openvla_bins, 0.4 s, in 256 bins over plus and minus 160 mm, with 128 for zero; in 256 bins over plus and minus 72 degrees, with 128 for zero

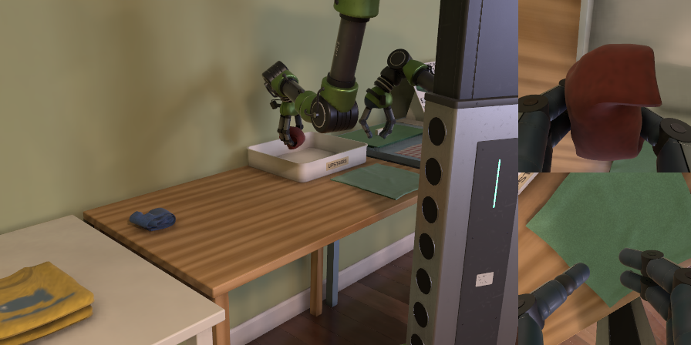R 386 -129 1764, 2 95 31, 99 -6 14, 27, tips 0 -22 146, 12 21 146, -12 21 146. L 110 -110 1821, 2 95 31, 69 -24 69, 2, tips 0 8 143, 12 -11 146, -12 -12 146. Base. Camera 589, -1 -95 -31

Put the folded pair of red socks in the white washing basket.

129 128 128 128 128 128 55 128 128 128 128 128 128 128 128 128 129 128 128 128 128 128 0 128 128 128 128 128 128 128 128 128 131 117 123
